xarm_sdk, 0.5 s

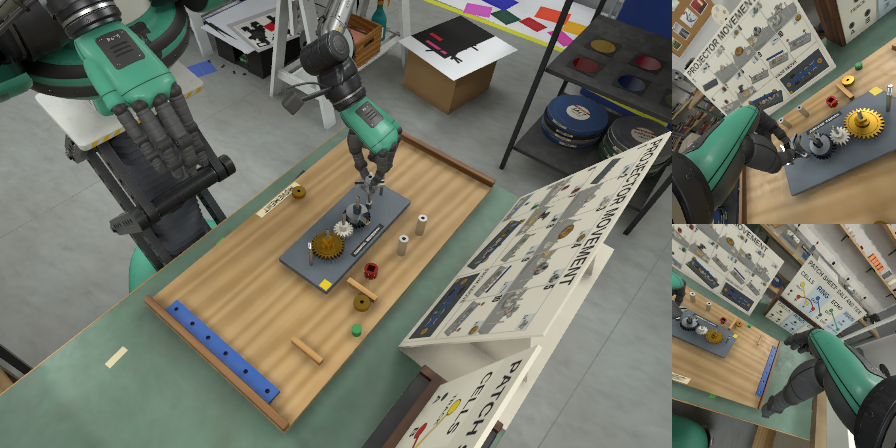R 418 -106 325, 0 0 -100, 100 0 0, 96, tips 15 -12 123, 21 106 124, 4 106 125, -13 107 122, -28 104 102. L 515 182 112, 7 1 -100, -99 -10 -7, 2, tips 15 -34 124, 16 -56 125, 6 -45 63, -11 -43 56, -22 -42 51. Base. Camera 875 -282 724, -43 44 -79, 71 70 1
right.set_servo_cartesian([417.6, -106.1, 324.7, -180.0, 0.1, 90.0])
right.set_gripper_position(850)
right.move_thumb(14.9, -12.0, 123.1)
right.move_index(21.1, 105.6, 124.2)
right.move_middle(3.9, 106.2, 125.3)
right.move_ring(-12.5, 106.7, 121.6)
right.move_little(-28.2, 104.3, 102.2)
left.set_servo_cartesian([514.8, 181.5, 112.2, -175.9, 0.0, -84.1])
left.set_gripper_position(13)
left.move_thumb(14.9, -34.0, 124.1)
left.move_index(16.5, -55.9, 125.4)
left.move_middle(6.3, -45.1, 62.6)
left.move_ring(-10.5, -42.6, 55.6)
left.move_little(-21.9, -41.8, 50.7)
base.move(0.0, 0.0, 0.0)

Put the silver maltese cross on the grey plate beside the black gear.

right.set_servo_cartesian([417.6, -106.2, 324.7, -180.0, 0.1, 90.0])
left.set_servo_cartesian([517.2, 182.4, 100.2, -177.4, -0.7, -80.9])
left.set_gripper_position(0)
left.move_thumb(16.9, -43.0, 122.1)
left.move_index(17.5, -48.4, 123.0)
left.move_middle(6.3, -45.1, 62.5)
left.move_ring(-10.8, -42.8, 55.3)
left.move_little(-21.5, -41.8, 50.7)
